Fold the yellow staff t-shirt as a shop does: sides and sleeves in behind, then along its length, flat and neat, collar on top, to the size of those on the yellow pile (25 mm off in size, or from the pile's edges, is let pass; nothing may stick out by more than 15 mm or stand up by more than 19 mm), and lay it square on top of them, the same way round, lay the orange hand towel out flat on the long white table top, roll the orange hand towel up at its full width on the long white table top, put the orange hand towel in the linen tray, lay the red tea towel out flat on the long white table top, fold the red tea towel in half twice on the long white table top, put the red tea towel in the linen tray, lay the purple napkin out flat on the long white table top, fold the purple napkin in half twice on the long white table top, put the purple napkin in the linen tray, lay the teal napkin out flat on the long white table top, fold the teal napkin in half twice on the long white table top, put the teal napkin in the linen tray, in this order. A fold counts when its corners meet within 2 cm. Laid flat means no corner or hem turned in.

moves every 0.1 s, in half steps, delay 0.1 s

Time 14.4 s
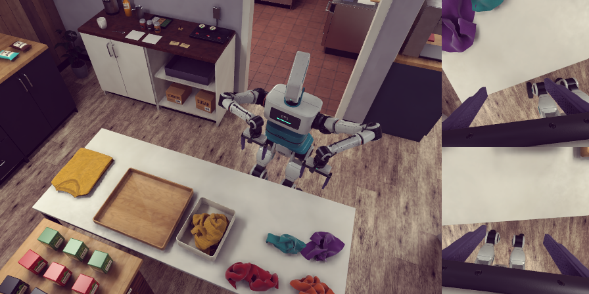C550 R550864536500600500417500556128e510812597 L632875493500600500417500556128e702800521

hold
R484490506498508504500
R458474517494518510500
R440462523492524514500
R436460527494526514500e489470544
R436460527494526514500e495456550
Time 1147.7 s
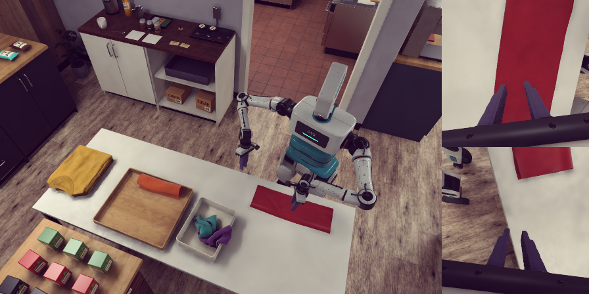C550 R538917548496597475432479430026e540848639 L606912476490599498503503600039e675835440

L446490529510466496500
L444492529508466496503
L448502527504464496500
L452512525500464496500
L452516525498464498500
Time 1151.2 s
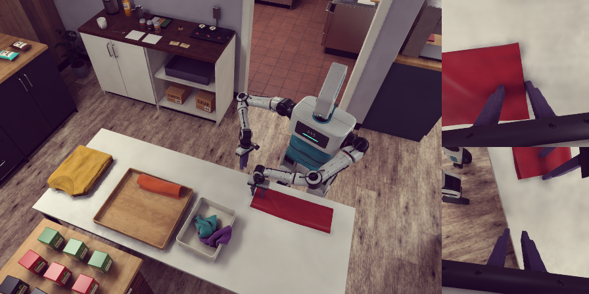C550 R538917548496597475432479430026e540848639 L559930503504600498407504537048e627848478

L502504498
L506506496500500500485
L508504496
L508506496500500500491
L510506496
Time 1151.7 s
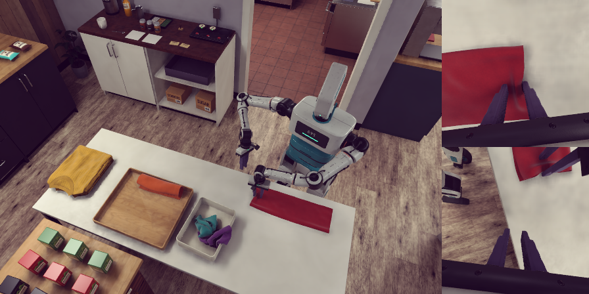C550 R538917548496597475432479430026e540848639 L560930502504600498407504538025e628848476

L510506496500500500493
L510506494
L508506496500500500493
L510506496
L510506496500498500494
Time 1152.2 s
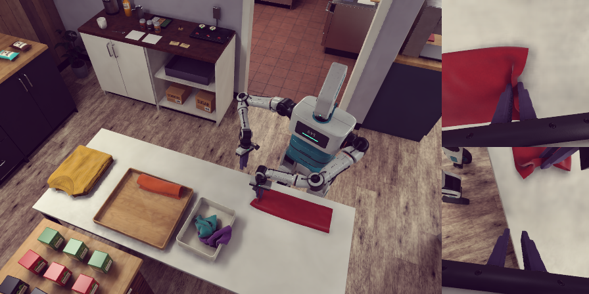C550 R538917548496597475432479430026e540848639 L562930501503600498407504538011e629849474

L510506494
L510506494
L508506496
L504506498500500498500
L504506498
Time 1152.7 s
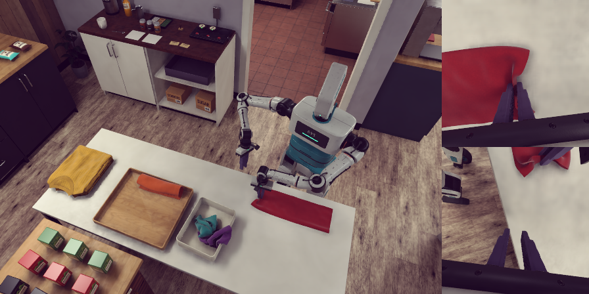C550 R538917548496597475432479430026e540848639 L564930501503600498407504537008e630849472

hold
hold
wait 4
L506486496500500502500
L510468494502500504500
L508456494502500504500
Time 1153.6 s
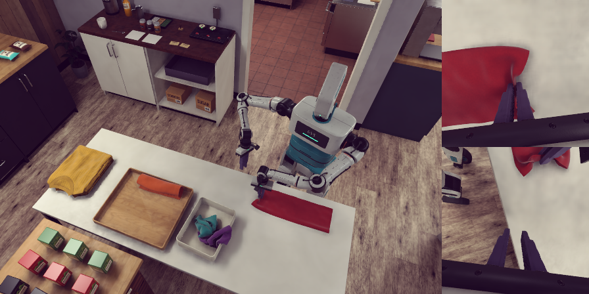C550 R538917548496597475432479430026e540848639 L565928500502600498407503537006e632847469

L510454496502500504500
L530450490504500508500e535474451
L554448479504500510500
L564444473504500512500
L566446475506500512500
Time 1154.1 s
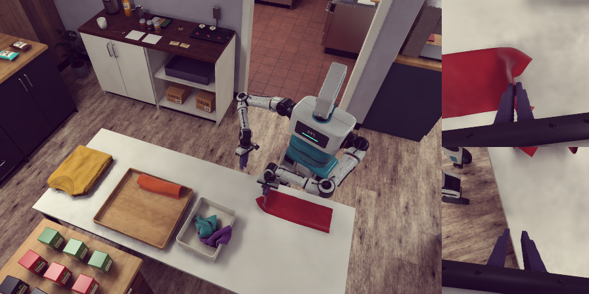C550 R538917548496597475432479430026e540848639 L573914497495600501407495537006e645841455

L566458475506500510500
L564472475506500510500
L564480475506500512500
L564480475506500512500
L564478477506500510500e592488472
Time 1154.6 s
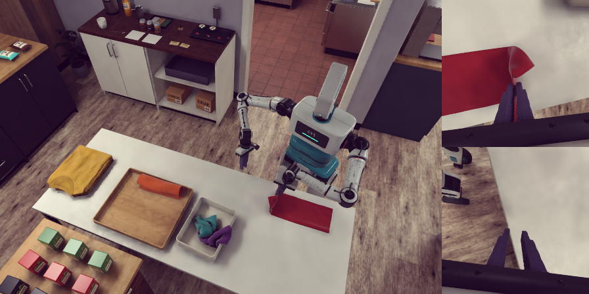C550 R538917548496597475432479430026e540848639 L591905489482598506409481537006e669840442

L564480477504500510500
L566492475504500512500
L570504475506500514500
L570508473508500516500
L570508475508500516500
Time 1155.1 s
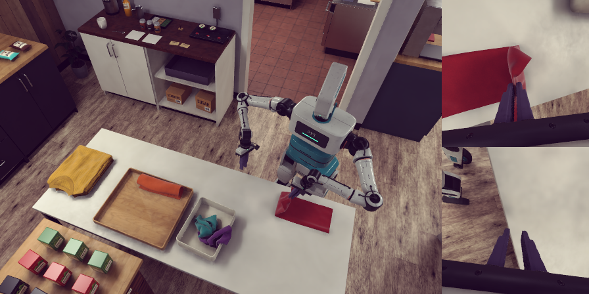C550 R538917548496597475432479430026e540848639 L610902483470595511412468535006e701839440

L570508473506500514500
L572512473506500514500
L574522471506500516500
L578532471506500518500
L580536471508502518500
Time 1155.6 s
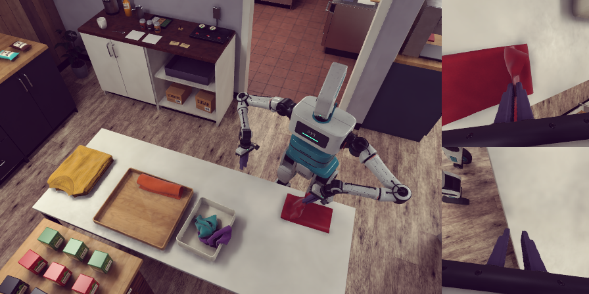C550 R538917548496597475432479430026e540848639 L630906475455588517418452533006e736832453

L578538471508502518500
L566536475506500514500
L554534479504500512500
L548536481504500510500
L544534483502500508500
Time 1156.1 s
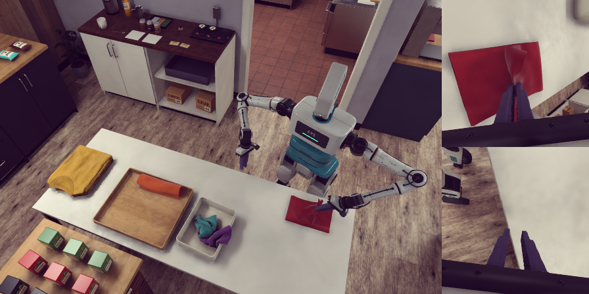C550 R538917548496597475432479430026e540848639 L648916468443579522426439529006e749824465

L528520490500500506490
hold
L502500500
hold
hold
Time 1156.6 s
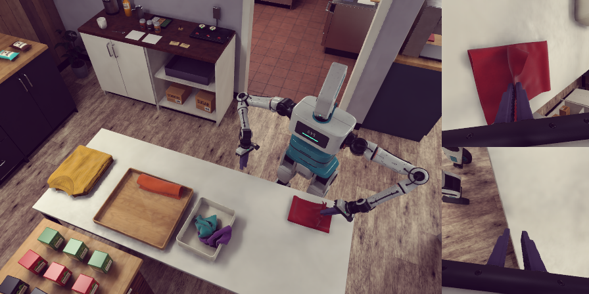C550 R538917548496597475432479430026e540848639 L653919466441577523428436529005e750823466

hold
hold
L510512496502500502500
L520524492502500504500
L526528490502500506500
L524524492
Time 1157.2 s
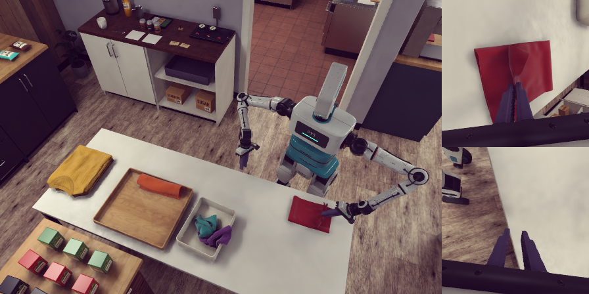C550 R538917548496597475432479430026e540848639 L657924464439575524430434528005e750823466

L514514496500500502500
L506506498
hold
L500500500
hold
